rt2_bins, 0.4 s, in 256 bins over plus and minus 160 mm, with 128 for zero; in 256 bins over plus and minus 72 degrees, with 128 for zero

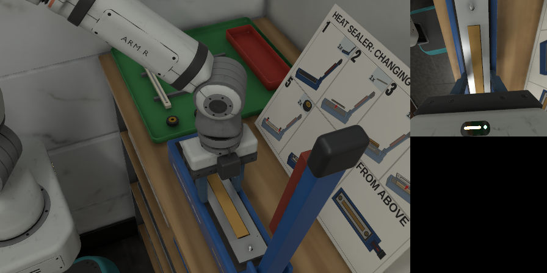R 411 -236 76, 1 0 -100, 99 -10 1, 51. Base. Camera 157 -687 717, 32 63 -70, 89 -46 -1

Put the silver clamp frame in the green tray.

0 128 128 141 128 128 128 158 128 128 128
